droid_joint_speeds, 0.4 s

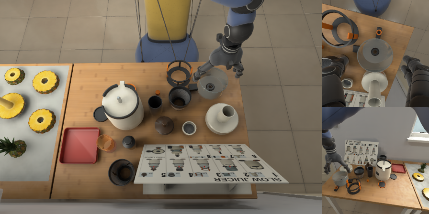R joints 115 -1 -115 104 -60 18 94, 629 196 123, 0 0 -100, -18 98 0, 150, tips 0 -87 177, 15 86 178, -15 86 178. Torso joints 605. Base. Camera 1046 -14 855, -35 -2 -94, -1 100 -2

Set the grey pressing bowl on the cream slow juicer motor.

[-0.02, 0.00, -0.01, 0.00, 0.00, -0.02, 0.00, 0.01, 0.000, 0.000, 0.000, 0.000, 0.000, 0.000, 0.000, 0.000, 0.000, -0.001, 0.000, 0.000, 0.000]
